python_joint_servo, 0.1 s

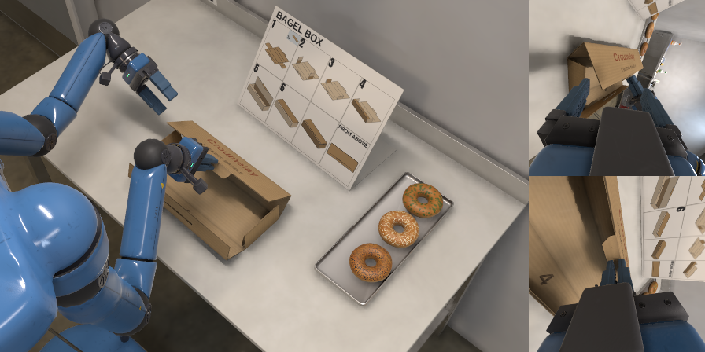R joints -35 9 109 -24 -82 -58, 551 4 124, 68 -1 -74, 74 -2 68, 8. L joints 19 31 74 62 -111 5, 594 201 160, 5 -86 -51, 3 -51 86, 94. Torso joints 681. Base. Camera -57 -720 1356, 44 39 -81, 67 -74 0
right.servo_j([-0.607, 0.153, 1.904, -0.412, -1.430, -1.018])
right.gripper.move(0.008)
left.servo_j([0.337, 0.534, 1.286, 1.086, -1.936, 0.080])
left.gripper.move(0.094)
torso.move(0.681)
base.move(0.000, 0.000, 0.000)

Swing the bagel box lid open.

right.servo_j([-0.607, 0.153, 1.903, -0.411, -1.429, -1.018])
right.gripper.move(0.009)
left.servo_j([0.283, 0.579, 1.203, 1.028, -1.882, 0.056])
left.gripper.move(0.065)
